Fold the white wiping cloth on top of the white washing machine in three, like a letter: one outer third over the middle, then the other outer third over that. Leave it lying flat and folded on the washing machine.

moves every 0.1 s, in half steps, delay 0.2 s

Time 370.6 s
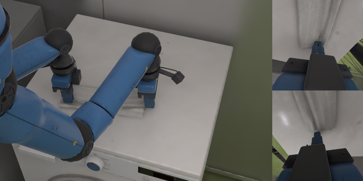C548 R515747450507600499515500599000e468699385 L453750459500600500485500401002e387692415

R502512501
R502510499
R500506500
R500506500
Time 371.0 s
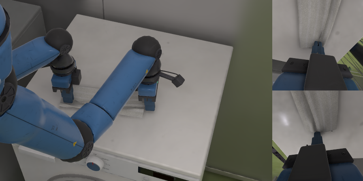C548 R516750451507600499515500599000e468699385 L453750459500600500485500401002e387692415

hold
R501504498
R501504496
R500504494
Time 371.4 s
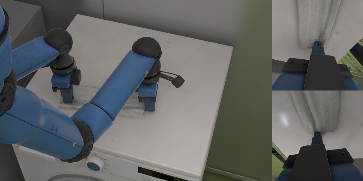C548 R516750451507600499515500599000e468699385 L453750459500600500485500401002e387692415

R499504490
R499504488
R497504488
R498504492
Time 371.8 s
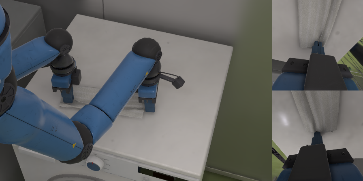C548 R516750449507600499515500599000e467700384 L453750459500600500485500401002e387692415

R500504494
hold
hold
hold
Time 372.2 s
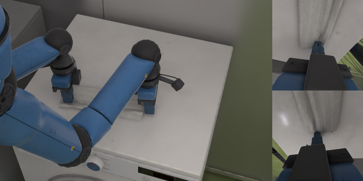C548 R515750447507600499515500599000e466700382 L453750459500600500485500401002e387692415

R500496500
R500488500
R502478501
R501474502500500500536
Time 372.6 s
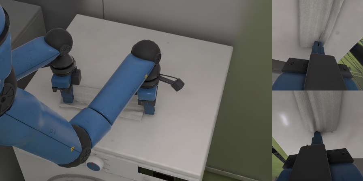C548 R515749447507600499515500599000e466700382 L453750459500600500485500401002e387692415

R499482502 L498506501
R496492501 L500500500
R494496502 L500494500
R490496503501500502500 L500486500
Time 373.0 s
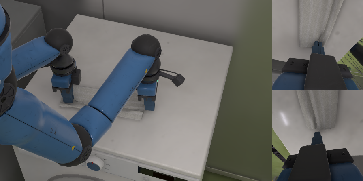C548 R515745447507600499515500599000e467700383 L453749459500600500485500401002e387692415

R488494503 L501480502
R487492504499500502500 L501478504
R485492504499500504500 L502476506
R483492507 L502472508
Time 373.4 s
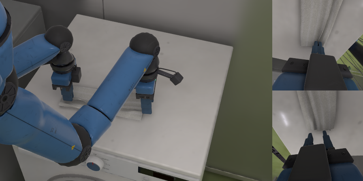C548 R513744448506600499515500599036e466700383 L453747459500600500485500401002e387692415

R483492507501500502500 L503470512
R483492505501500504500 L504470515
R483492505 L505472517
R483492505501500504500 L502476516
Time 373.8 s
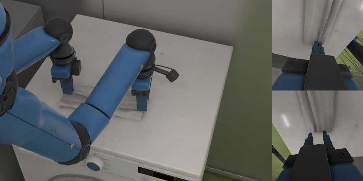C548 R509742450504600499515500599036e465700384 L454740462500600500485500401002e389690417

R485492504 L500480516
R485494504501500502500 L502484516
R487496506 L504484515
R490496503501500502500 L504486515
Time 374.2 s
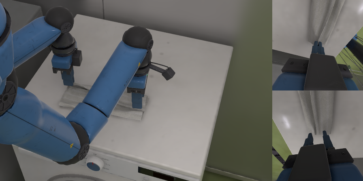C548 R506740450501600500515500599036e465700384 L454736465500600500485500401002e390688419

R494496502 L502490514
R496496501 L503492512
L502496506
hold
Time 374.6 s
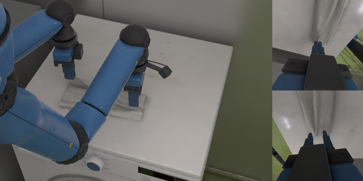C548 R504740451500600500515500599036e464700384 L455733468500600500485499401002e392686422

hold
hold
hold
hold
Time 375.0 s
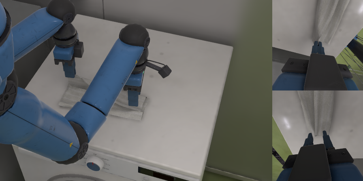C548 R504739451500600500515500599036e464700384 L455732469500600500485500401002e392685422

L500502500
hold
hold
hold
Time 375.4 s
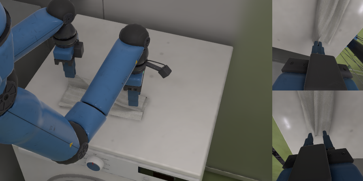C548 R504739451500600500515500599036e464700384 L455732469500600500485500401002e392685422

hold
R494502500504500501500
R488504501508500500500
R482506501510500497500
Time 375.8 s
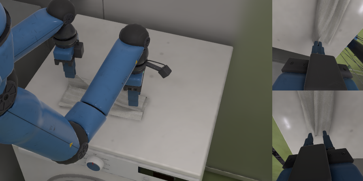C548 R504739451500600500515500599036e464700384 L455733469500600500485500401002e392685422

R480508502512500497500
R480508502514500498500
R482508501514500498500
R488510501512500499500
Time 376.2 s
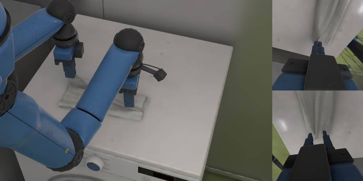C548 R500741452502600509515491599036e460703378 L455733469500600500485500401002e392685422

R493514504512500499500
R495516504512500499500
R495514504510500499500
R497512503508500500500
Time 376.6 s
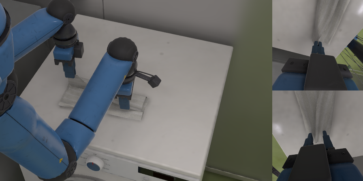C548 R497743452503598517515483597036e458705374 L455733469500600500485500401002e392685422

R499510502508500498500
R500508500506500498500
hold
hold
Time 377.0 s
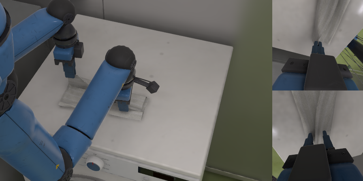C548 R497746453504597524514475596036e456706370 L456733469500600500485500401002e392685422

R498500501500500500497
hold
hold
R500498500500500500508
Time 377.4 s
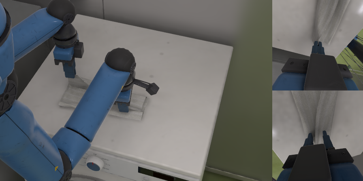C548 R497747453504597525514475596036e456706370 L456733469500600500485500401002e392685422

R500498500500500500497
hold
hold
hold
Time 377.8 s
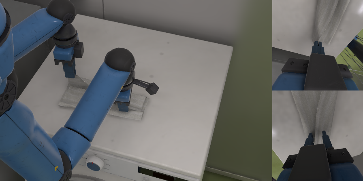C548 R497747453504597525514475596033e456706370 L455733469500600500485500401002e392685422

R499500498
R499500498502500499497
hold
R500500500500500500497
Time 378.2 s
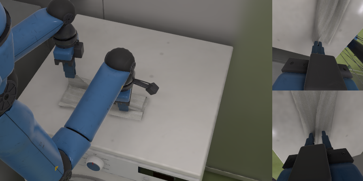C548 R496747453504597525514475596030e456706370 L456733469500600500485500401002e392685422

hold
R500500500500500500497
hold
R500498500500500500497
